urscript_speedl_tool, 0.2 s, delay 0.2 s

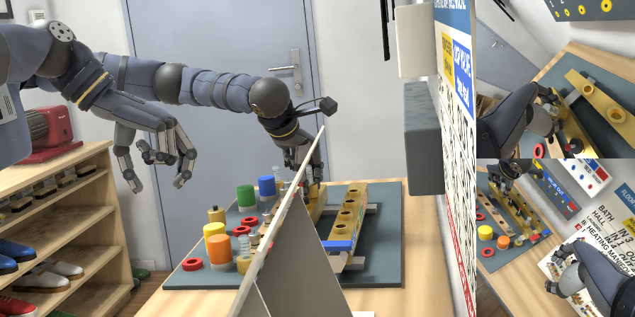R -137 185 791, 0 100 1, 100 0 8, 40, tips 15 19 124, 24 74 125, 7 74 125, -10 40 66, -22 39 59. L 99 319 1141, 0 100 0, -44 0 -90, 25, tips 14 -26 124, 24 -66 125, 6 -66 124, -10 -40 59, -21 -40 54. Base. Camera 399, -3 21 98, 99 14 0

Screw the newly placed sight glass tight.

speedl(in_tool([0.000, 0.000, 0.000, 0.00, 0.00, 0.00]), a=5) # right
rq_move(148) # right
set_thumb([0.000, 0.000, 0.000]) # right
set_index([0.000, 0.000, 0.000]) # right
set_middle([0.000, 0.000, 0.000]) # right
set_ring([0.000, 0.000, 0.000]) # right
set_little([0.000, 0.000, 0.000]) # right
speedl(in_tool([0.001, -0.004, -0.001, -0.04, 0.00, 1.38]), a=5) # left
rq_move(228) # left
set_thumb([0.000, 0.000, 0.000]) # left
set_index([0.000, 0.000, 0.000]) # left
set_middle([0.000, 0.000, 0.000]) # left
set_ring([0.000, -0.006, -0.005]) # left
set_little([0.000, 0.000, 0.000]) # left
set_base([0.000, 0.000, 0.00])
